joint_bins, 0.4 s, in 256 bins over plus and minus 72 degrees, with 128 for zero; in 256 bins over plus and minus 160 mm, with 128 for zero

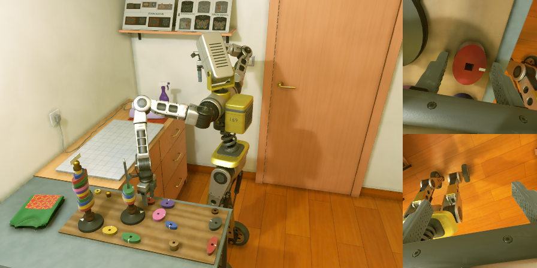R joints 1 118 36 120 -46 103 -136, 273 -297 1256, 0 0 -100, 0 -100 0, 110. L joints 107 20 134 112 91 39 -120, 229 494 868, 0 0 -100, 10 -100 0, 59. Torso joints 481. Base. Camera -535 1504 1894, 37 -80 -47, -91 -41 -2

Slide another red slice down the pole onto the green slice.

128 128 128 128 128 128 128 255 128 128 128 128 128 128 128 43 128 128 128 128
